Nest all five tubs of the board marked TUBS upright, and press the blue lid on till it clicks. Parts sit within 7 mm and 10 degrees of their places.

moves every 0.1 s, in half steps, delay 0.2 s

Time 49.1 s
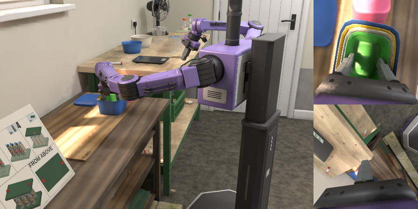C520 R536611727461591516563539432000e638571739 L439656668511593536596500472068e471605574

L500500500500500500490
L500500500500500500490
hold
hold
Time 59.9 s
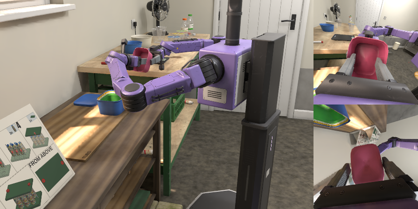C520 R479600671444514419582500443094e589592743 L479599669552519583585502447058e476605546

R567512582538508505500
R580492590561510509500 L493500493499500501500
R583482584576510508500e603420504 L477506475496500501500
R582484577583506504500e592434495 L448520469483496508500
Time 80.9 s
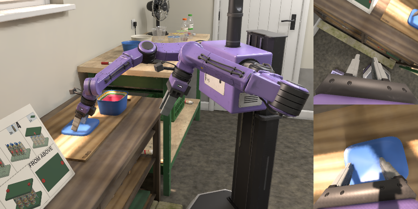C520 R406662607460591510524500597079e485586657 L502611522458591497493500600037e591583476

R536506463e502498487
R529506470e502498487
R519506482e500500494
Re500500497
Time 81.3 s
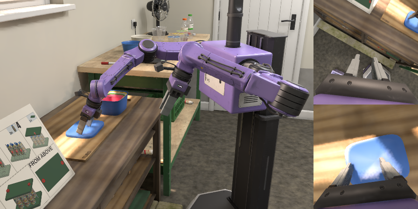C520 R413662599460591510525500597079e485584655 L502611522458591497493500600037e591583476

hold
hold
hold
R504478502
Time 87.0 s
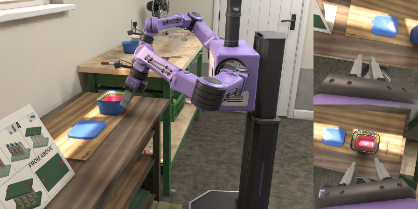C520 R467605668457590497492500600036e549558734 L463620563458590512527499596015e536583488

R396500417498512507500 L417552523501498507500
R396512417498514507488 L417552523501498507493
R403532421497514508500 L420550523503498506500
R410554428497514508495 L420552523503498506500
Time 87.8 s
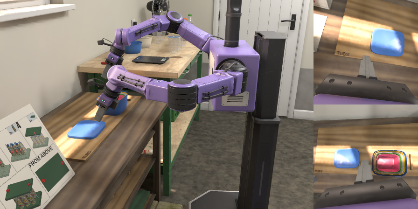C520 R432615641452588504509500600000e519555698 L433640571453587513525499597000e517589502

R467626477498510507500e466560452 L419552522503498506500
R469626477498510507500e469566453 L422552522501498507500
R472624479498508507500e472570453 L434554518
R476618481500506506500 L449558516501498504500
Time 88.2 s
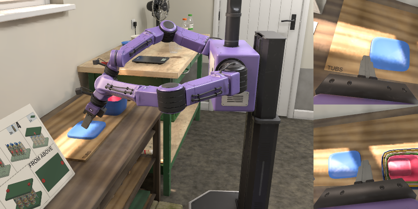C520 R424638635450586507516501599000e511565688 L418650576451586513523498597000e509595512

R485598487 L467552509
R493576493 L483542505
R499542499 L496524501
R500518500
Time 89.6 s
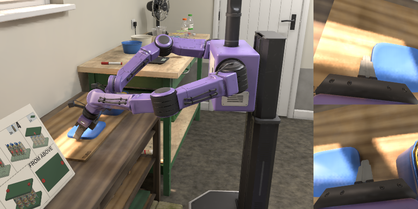C520 R420664632448585509520502598000e506582678 L409664579449585513522498597000e504602523

R498498483 L505498517
R499500487 L502498514
R500500486499498501500
R502500487
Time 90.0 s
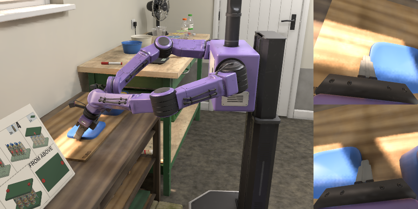C520 R419664630448585510521501598000e506583675 L409664580448585512521499598000e503603524

hold
hold
R502486487 L505486514
R500472489e501488507 L505470514
R502450490e504476516 L505450517
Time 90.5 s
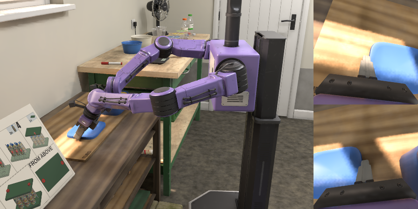C520 R419664630448585510520501598000e506583675 L409664580448585512521499598000e503602525

R504438493e504470518 L507438521504504499500
R507424502496500501500e508456526 L509424530
R512418513e510448534 L513418540504506499500
R519418532496502498500e517446553 L518420560
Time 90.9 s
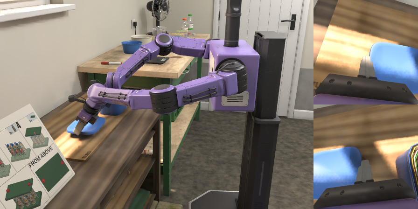C520 R419657630448585510520501598000e506579677 L409657581448585512521499598000e503599524

R526428550 L526430577503506500500
R531446567 L532446594
R533462576494500500500 L534460603503506500500
R536476579494502500500 L535476607
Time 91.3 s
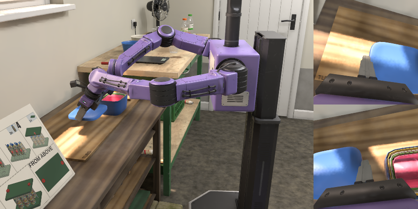C520 R422643637448585511522500598000e509570686 L411643588449585513523499597000e502592525

R538486580e536480582 L537486608504506499500
R539494582497502500500e539490582 L538494610504506499500
R537498583 L538496610
R537498583496502498500 L538498610503506500500
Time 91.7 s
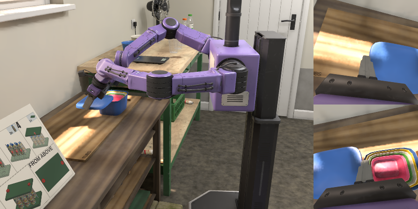C520 R429638654448585512524501597000e516562701 L417638604449585513524500597000e499589533

R537498583 L540500609
R536500582 L540502609506506500500
R535504580497500500500e552512569 L538504607506506500500
R532506572e548518562 L536506599
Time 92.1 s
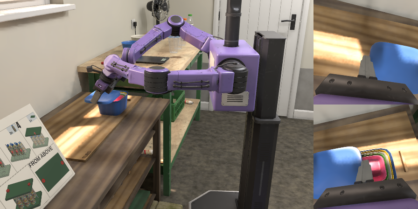C520 R436638671448585513525501597000e524561715 L423638622449585513526500597000e497588545

R528506562e544518552 L533506587
R521506546496500498500e537514539 L528508573
R516504532 L523506559
R510502513 L516504540
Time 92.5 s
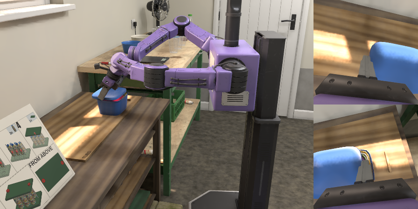C520 R442639687448584513526501597000e534564727 L428639638449585515527499596000e497588556

hold
hold
hold
R500506489 L508508514
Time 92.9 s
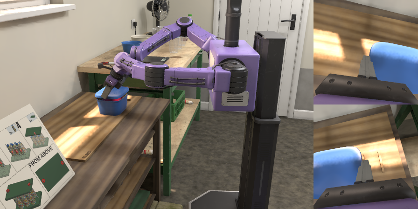C520 R444640693449585514527501596000e537565730 L431640644449585515527499596000e497589562

R502516490 L508516514
R500520489 L508520514
R500516489 L507516513
R499512487 L507514513
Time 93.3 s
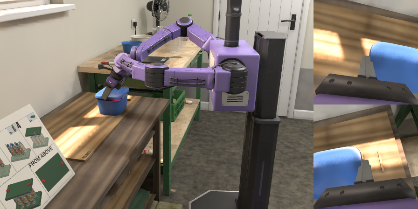C520 R445641693449585514527500596000e537565730 L431641644449585515527499596000e497589562

R500512486 L508514512
R500512486 L508514514503504500500
R499512484 L508512514
R499512484 L507512516
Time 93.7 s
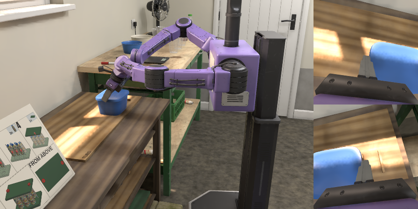C520 R445644693449585514527500596000e536566730 L431644644449585515527499596000e497591562

R498516483 L508514517
R496516484 L508516517
hold
hold
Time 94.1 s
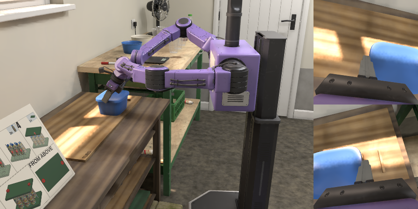C520 R445645693448585514527500596000e536566730 L431645644449584515527500596000e497592562

R499504484 L507502516
R499492487 L507490516
R499482487 L507478516
R499472487 L507470513
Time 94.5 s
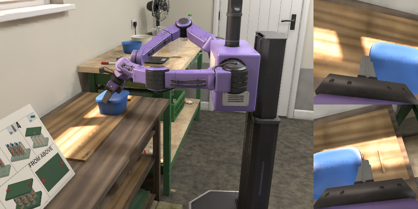C520 R445645693448584514527500596000e536566730 L431645644448584515527500596000e497592562

R502474487 L510476513
hold
L507496513
hold
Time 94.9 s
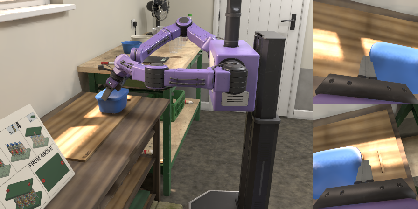C520 R445642693449585514527500596000e537565730 L431642644449585515527500596000e497589562

hold
hold
R499504487e498510504 L508504512
R499512487 L508512512
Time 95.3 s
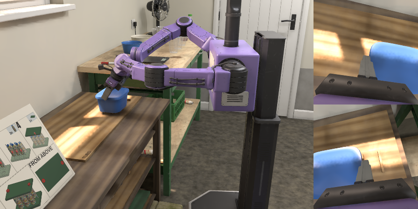C520 R445642693449585514527500596000e537565730 L431641644449585515527500596000e497589562

R499518487 L507520513
R499516487 L507520513
R499510487
L508504512
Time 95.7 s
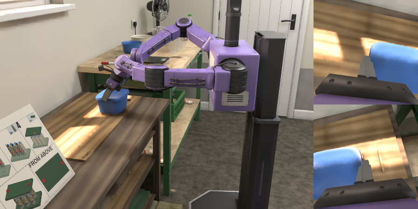C520 R445644693449585514527500596000e537566730 L431643644449585515527500596000e497590562

hold
R499500487
hold
R499500490 L505500511
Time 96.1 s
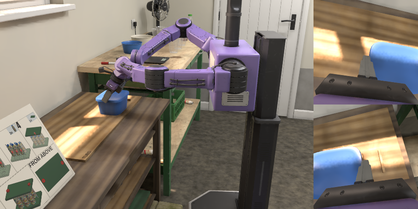C520 R445645693449585514527501596000e536567730 L431645644449585515527500596000e497591562

R503500500 L503498500
R505496514 L499496487e498508480
R511478529 L494480473
R512458536499500501511 L492462463501500499510
R516432532 L497434465501500499509
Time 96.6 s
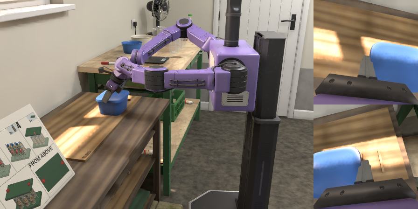C520 R445645694449585512526502597000e537567731 L431645643449585516528499596000e497591560

R523416527500500500540 L505418470500500500540
R539412526500500500540e559498530 L522412471500500500540
R553420527500500500530 L539418468500500500540
R560430526 L546428467500500500521
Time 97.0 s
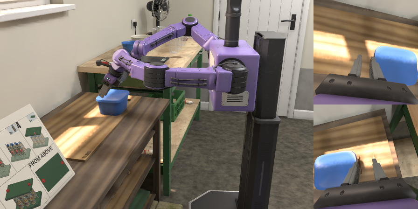C520 R449632700448585512526502597051e546566736 L431632637449585517528498596041e497587554

R557438523 L545436469
R548450518 L536448474
R535462514500500497500 L527460479
R520478509 L514478489
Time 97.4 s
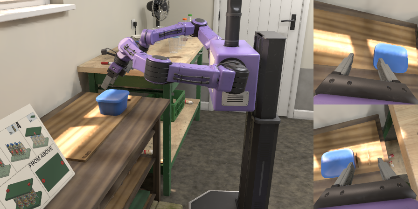C520 R459619705447584511526503597070e558568742 L439619631449584517529498596070e498579545

L506492494
hold
R500500500
hold
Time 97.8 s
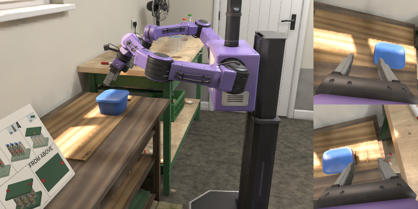C520 R463615706448585511526503597070e563570744 L441615629449584517529498596070e499575541

hold
hold
hold
hold
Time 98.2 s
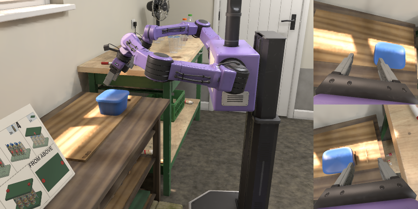C520 R463615706448585511526503597070e563570744 L441615629449585517529498596070e499575541

hold
hold
hold
hold
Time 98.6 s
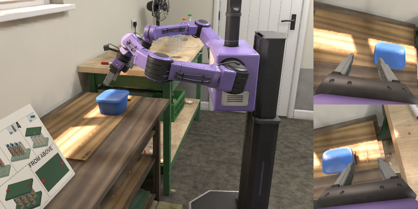C520 R463615706448585511526503597070e563570744 L441615629449585517529498596070e499575541

done
